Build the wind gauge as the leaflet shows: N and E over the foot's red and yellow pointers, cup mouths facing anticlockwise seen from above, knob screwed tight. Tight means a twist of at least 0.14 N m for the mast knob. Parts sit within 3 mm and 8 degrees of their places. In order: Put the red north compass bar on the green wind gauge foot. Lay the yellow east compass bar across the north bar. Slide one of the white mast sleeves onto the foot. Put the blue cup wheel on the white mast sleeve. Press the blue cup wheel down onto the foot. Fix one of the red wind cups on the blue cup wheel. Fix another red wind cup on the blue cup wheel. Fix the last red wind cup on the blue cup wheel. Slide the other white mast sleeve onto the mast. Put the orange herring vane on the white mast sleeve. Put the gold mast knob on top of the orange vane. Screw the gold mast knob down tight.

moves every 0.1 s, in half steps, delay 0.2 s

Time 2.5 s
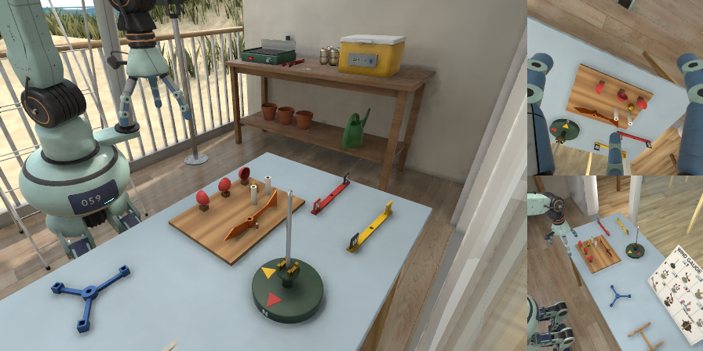C531 R435553425500600500570500571142t500418647i571541647m429541647e356464451

hold
B503502501
B511506503
B523512505
B534517507
B542522509
B548526511
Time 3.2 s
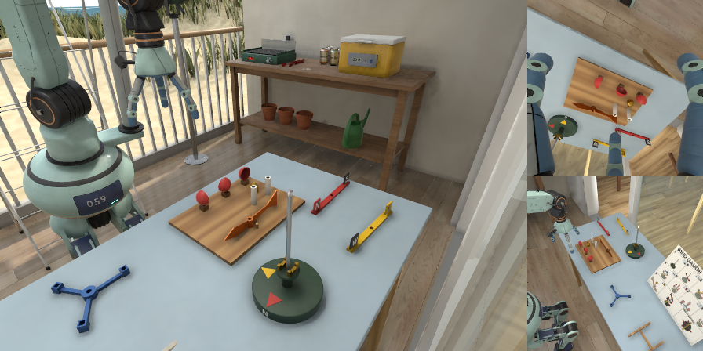C531 R445553424500600500569500572142t500418647i571541647m429541647e366464448

B553529512
B555530512
B555529512
B552528512
B546525511
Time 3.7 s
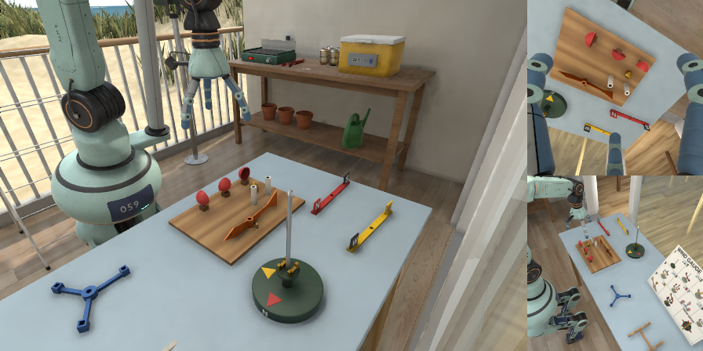C531 R478553419500600500566500575142t500418647i571541647m429541647e398464440

B540521509
B531516507
B520510504
B509505502
hold
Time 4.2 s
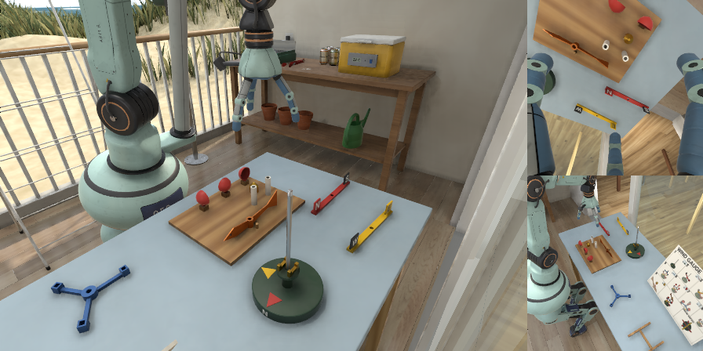C531 R501553416500600500563500577142t500418647i571541647m429541647e420464435

hold
hold
hold
hold
hold
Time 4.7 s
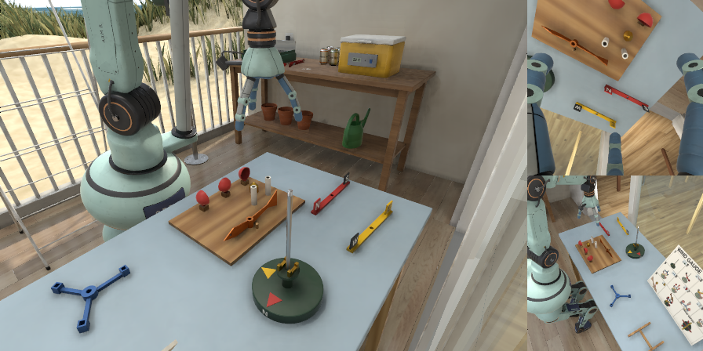C531 R501553417500600500563500577142t500418647i571541647m429541647e420464435

R513502505500502500500t500503500i497498500m503498500
R531506509500506500500t500512500i490494500m510494500
R551520517500516500500i490494500m510494500
R570532524500530500500t500510499i491495499m509495499
R582540527500550500500t500506500i491495500m509495500
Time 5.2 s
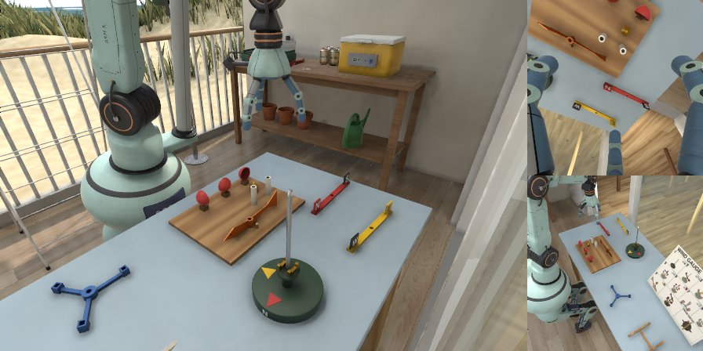C531 R508555419500600500568500573127t500428647i562535647m438535647e427465433

R589544530501564498500t500505500i490495500m510495500
R587544529501570498500t500505500i490494500m510494500
R586544528501572498500t500507500i490494500m510494500
R586546528501572498500t500508500i490494500m510494500
R584546527499572497500t500508500i490494500m510494500
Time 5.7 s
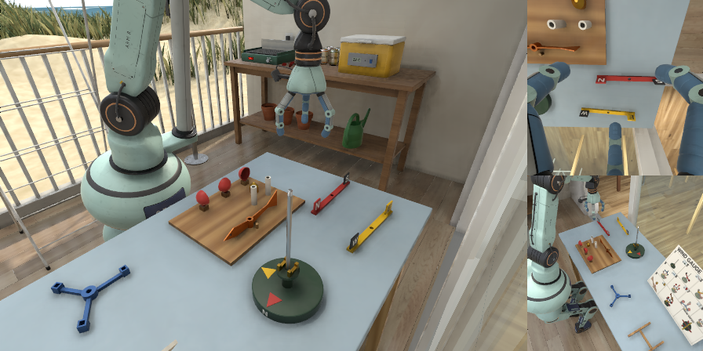C531 R531567427499600500597501524098t500438647i547527647m453527647e451473432

R579550528499572497500t500508500i490494500m510494500
R577556527501572498500t500509500i489494500m510494500
R570564524501568498500t500509500i489494500m511494500
R562570521501564498500t500511500i489494500m511494500
R547572516501546498500t500512500i489494500m511494500
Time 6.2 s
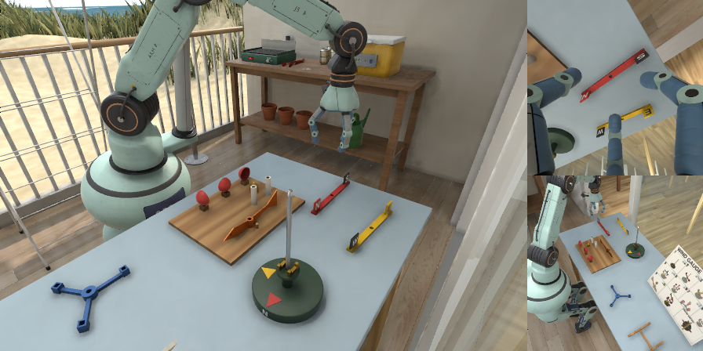C531 R552582434499600500591501458065t500452647i532518647m468518647e472487434

R533568510499528497500t500512500i495497500m505497500
R517556506499514497500t500512500i496498500m504498500
R505538504t500509500
R500518500t500505498i491495497m509495497
Rt500505500i499499500m501499500
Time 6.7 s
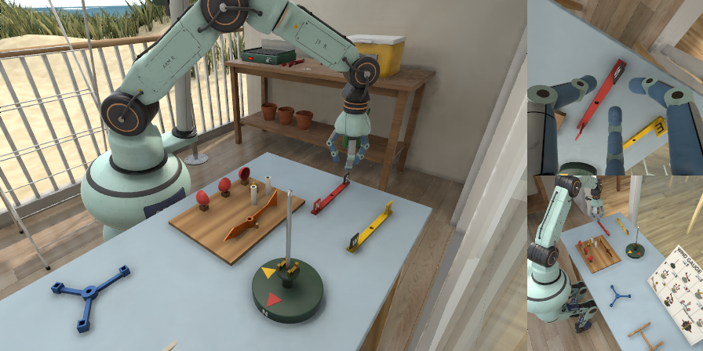C531 R560598437499600500577500437038t500471647i522513647m478513647e483497435

Rt500506498i493496497m507496497
Rt500502501i503502501m497502501
R500502500
R504514501
R507526503500502500500
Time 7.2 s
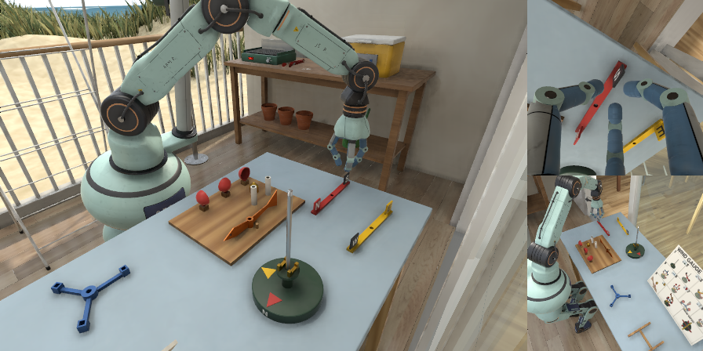C531 R560599437500600500578500437030t500475646i519511646m481511646e483497435

R507536503
R504542500
R501534498
R500524500
R500512500
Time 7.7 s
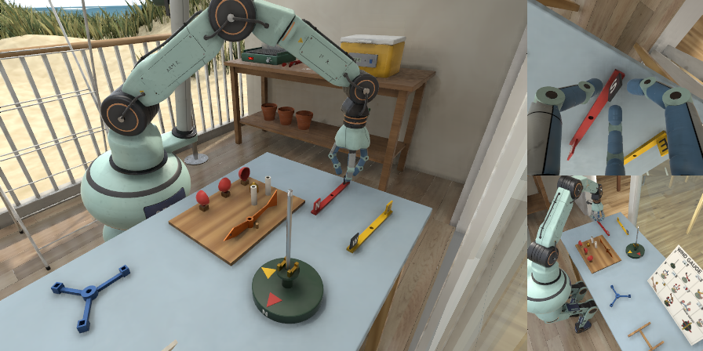C531 R562608437500600500577500436033t500475647i521512647m479512647e486502435

hold
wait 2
Rt500506500i496497500m504497500
hold
Rt500506500i496497500m504497500
Rt500506500i495497500m505498500
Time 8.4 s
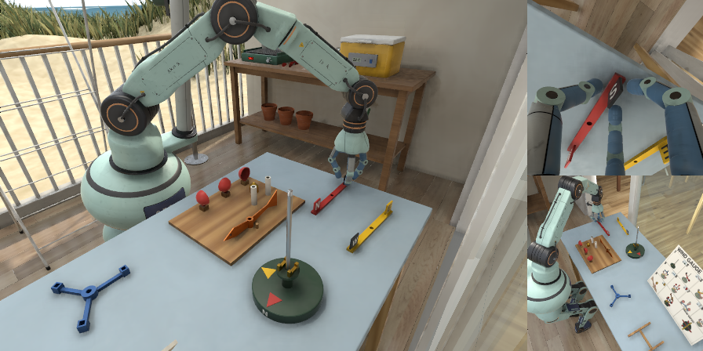C531 R562609437500600500577500436028t500478647i519511647m481511647e487502435

Rt500506500i495498500m505498500
Rt500506500i495497500m505497500
Rt500506500i495497500m505497500
Rt500506500i495497500m505497500
Rt500501500i495497500m505497500
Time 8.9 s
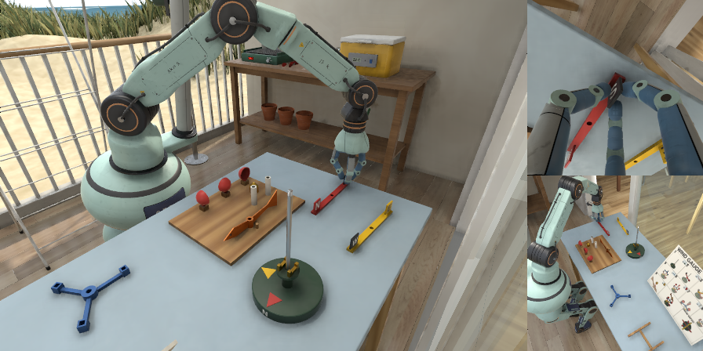C531 R562609437500600500577500436012t500488647i512507647m487507647e487502435

Rt500500499i500500499m505496499
Rm506496499
Rt500508496i491494495m508495495
Rt500520489i477486485m521487484
Rt500529481i467481472m531481470
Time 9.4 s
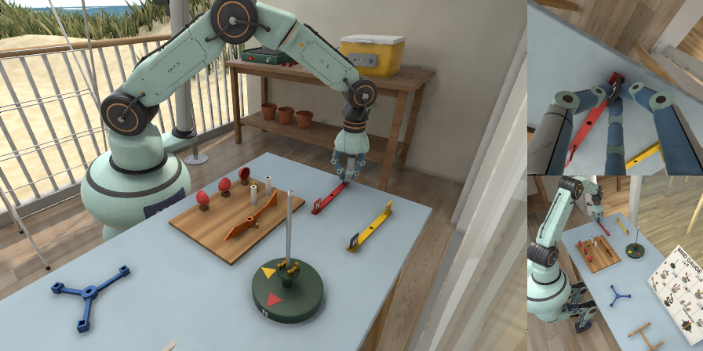C531 R562609437500600500577500436006t500488647i510506646m493505648e487502435

Rt500532478i467480468m533479466
R500494500t500531478i467480468
R500480500t500530478
R500462500
R497446497
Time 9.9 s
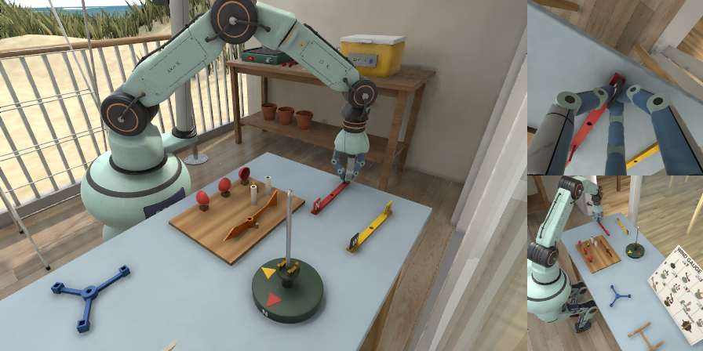C531 R562608437500600500577500436000t500491646i505505645m495505646e486501435

R489428489
R477410476
R459404461
R441408446
R430422435
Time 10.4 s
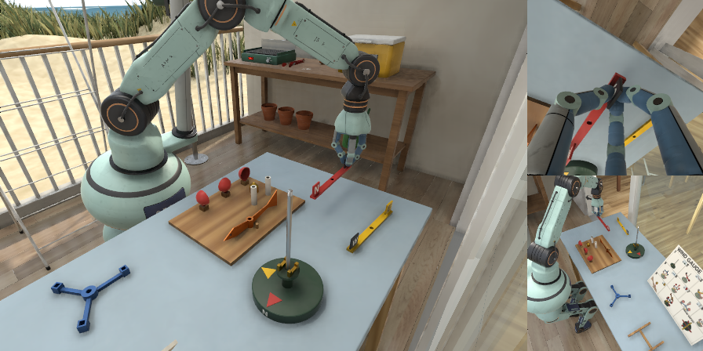C531 R558589433501600500577499436000t500491646i505505645m495505646e476490433

R428440430
R430446424501498503500
R433446417
R440446409
R447448403
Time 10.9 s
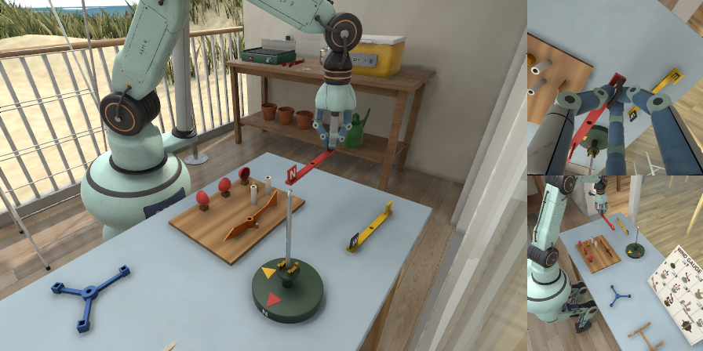C531 R539570415501600501578500437000t500491646i505505645m495505646e457477427

R455448398
R467446396
R478448395
R485450392497498501500
R490454396
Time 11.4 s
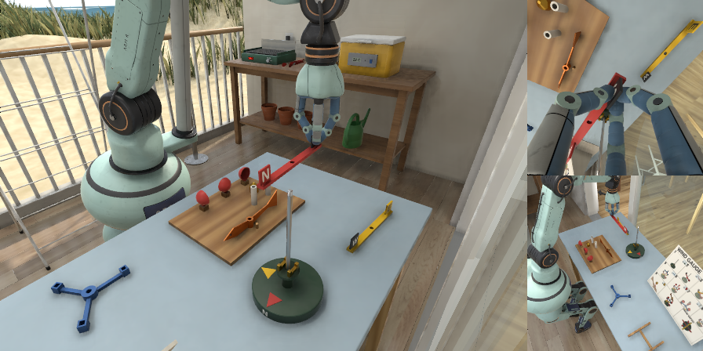C531 R527555388500600501578500437000t500491646i505505645m495505646e450474422

R492460407
R493472422
R495488440
R499504463
R501516485
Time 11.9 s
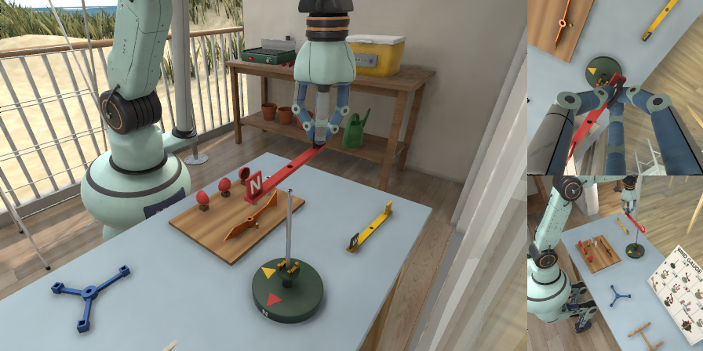C531 R524545363500600501578500438000t500491646i505505645m495505646e454480412

R501518496
R500510500
hold
hold
R503506499507498509500
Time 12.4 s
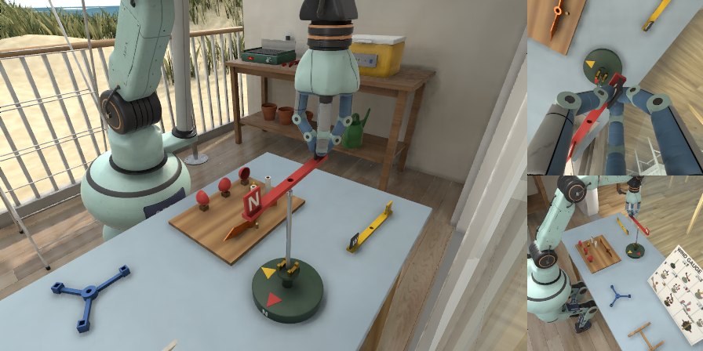C531 R524548359500600500578500438000t500491646i505505645m495505646e455481411

R504512495513496516500
R504516495508498512500
R501516498
R500514500
R501514498
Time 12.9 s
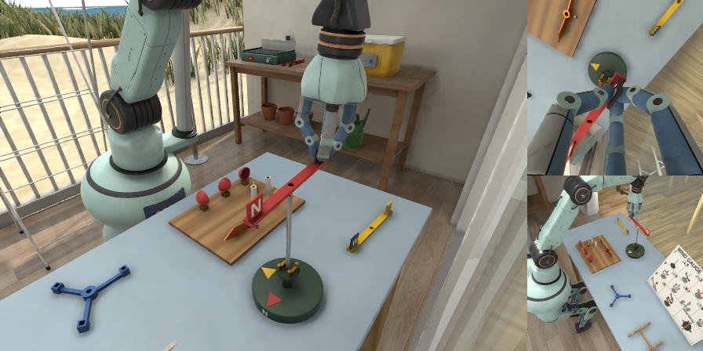C531 R525550359492600506579510439000t500492646i505505645m495505646e460486407

R501516498
R500516500
R500510500
hold
hold
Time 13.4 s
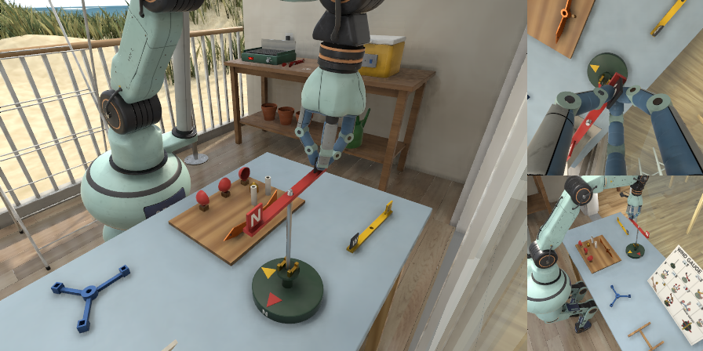C531 R525554359492600506579510439000t500491646i504505645m495505646e460487407

hold
R502518501t500525483i473482475m528482474
R502536501t500522486i477484480m524484479
R499548502499500497500t500519489i480486484m521486483
R499554502498500495500t500517490i482487486m519487485
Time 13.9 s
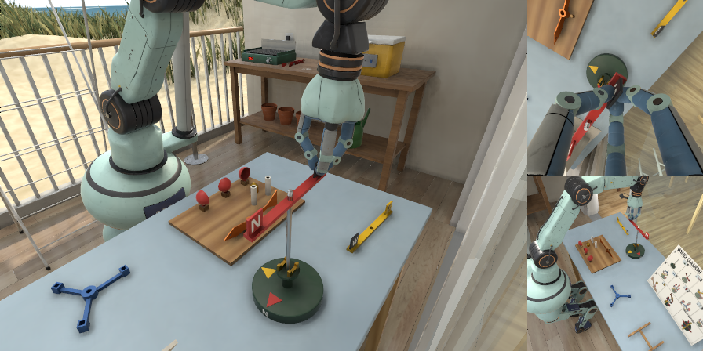C531 R525558359492600506579510439000t500491646i505505645m495505646e461487407

R499556504496498494500t500516491i483488488m517488487
R499558504495498496500t500515492i484489489m516489488
R499556504495500496500i485489490
R499556502496500494500t500514492i486489490m515490489
R497556501i486490490
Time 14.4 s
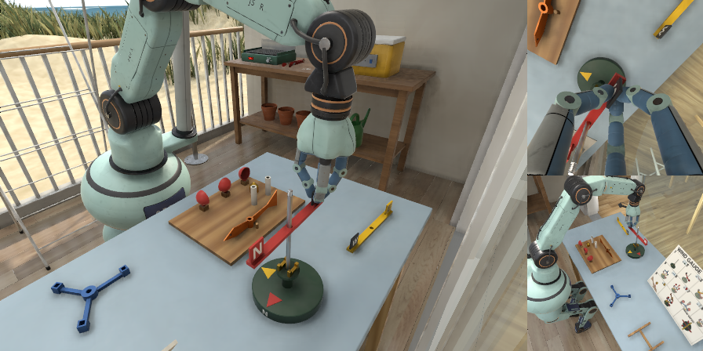C531 R525574359496600503579505439000t500491647i505505645m494505646e460486407

R497554501497500497500m514490490
R498544499497500497500t500514493i487490491
R497532501
R497516501
Rm513491490
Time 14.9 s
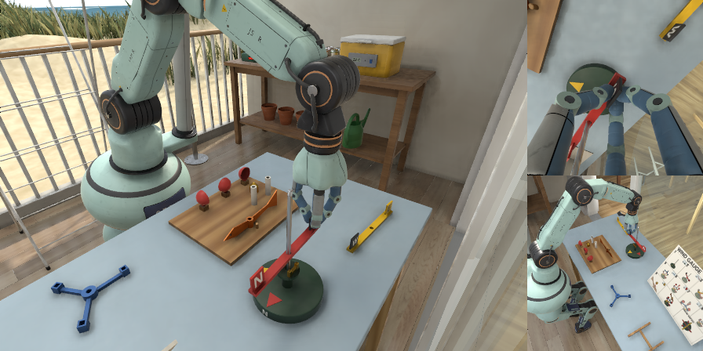C531 R524587359499600500580501439000t500490647i505505646m494505646e462488406

hold
hold
R503510499500500504500
R503518499501500509500t500513493
R503520499
R503516499
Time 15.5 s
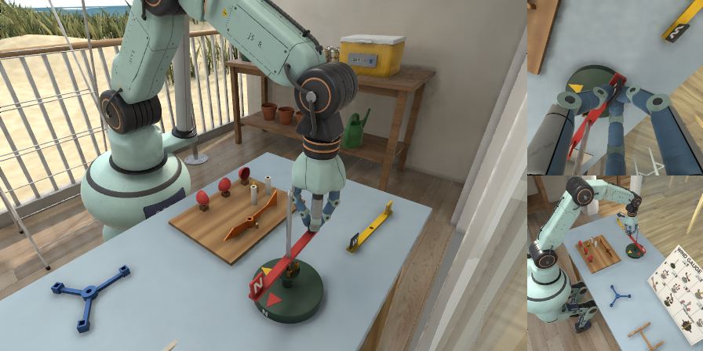C531 R524589359497600501580503440000t500490647i505505646m494505646e463490405

R502514501499500502500
R502514501
R502514501497500501500
R500512500
hold
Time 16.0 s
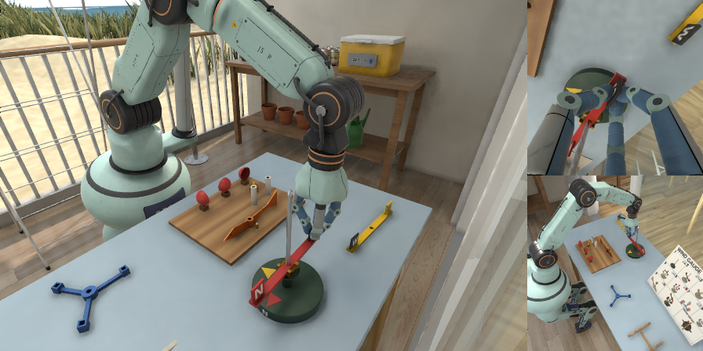C531 R525593359494600500579505439000t500490647i505505646m494505646e465492405

hold
hold
Rt500507497i494495496m507495496
Rt500501500i499500500m501500500
Rt500498500i502501500m498501500
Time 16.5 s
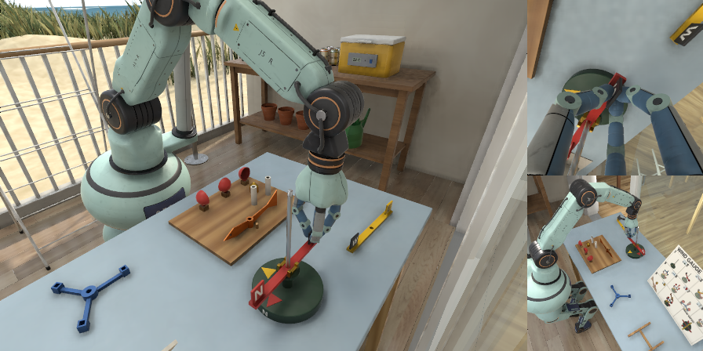C531 R525594359494600500579504439001t500490647i505505646m494505646e466492404

Rt500496500i503502500m497502500
Rt500490499i509504500m492504499
Rt500486499i513506501m488506500
Rt500490499i512505500m489505500
Rt500496500
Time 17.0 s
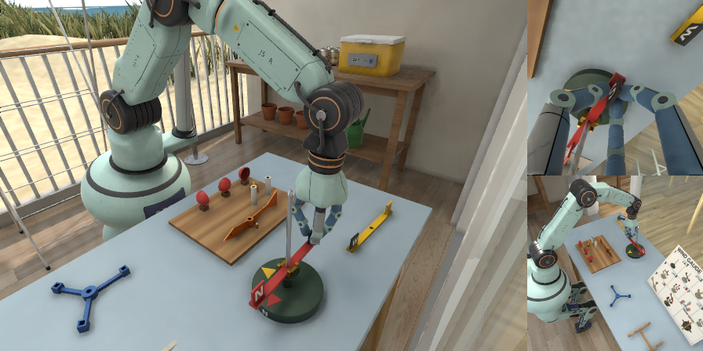C531 R525594359494600500579504439020t500479647i513510646m486509646e466492404

Ri504501500
hold
hold
R499500502
hold
hold
